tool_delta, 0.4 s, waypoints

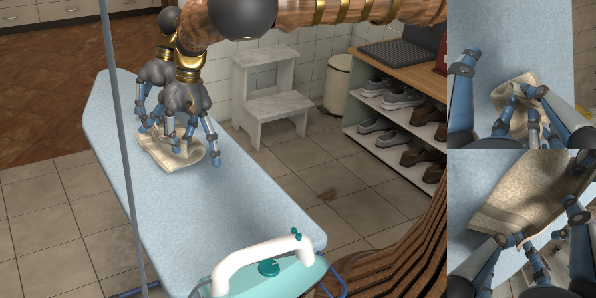R -200 695 1217, -23 92 -31, -84 -35 -41, 2, tips 0 -10 181, 115 -1 177, 2 12 182, -116 0 177. L -109 685 1072, -14 98 -11, -54 -17 -83, 3, tips 0 9 181, 116 0 177, 1 -14 182, -124 0 174. Camera 1629, 0 54 84, 100 -1 0

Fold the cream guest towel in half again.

R501511505499500499498t500515491i501501500m498477486r500500500 L497508502500500500497t500484490i500500500m499523486r495500497
